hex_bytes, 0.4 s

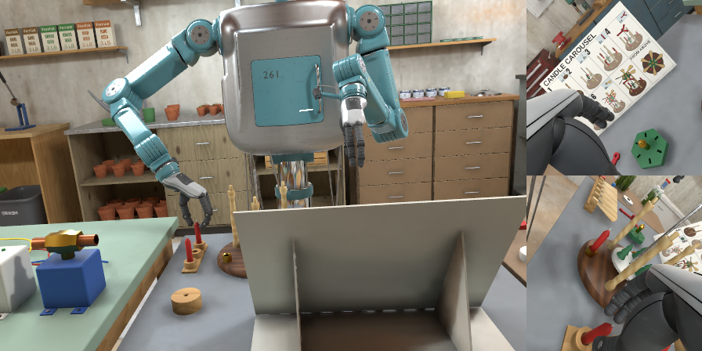R -207 389 1091, 0 100 0, 90 0 -44, 27, tips 15 27 124, 21 69 125, 4 70 125. L 193 227 1018, 0 100 0, 5 0 100, 96, tips 15 12 123, 21 -106 124, 4 -106 125. Base. Camera 469, -2 25 97, 100 8 0

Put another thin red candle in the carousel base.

7F680C8C5800800800D567FE8298028027BD8038037A3800800800800800800800000800800800800800800800800800800800800
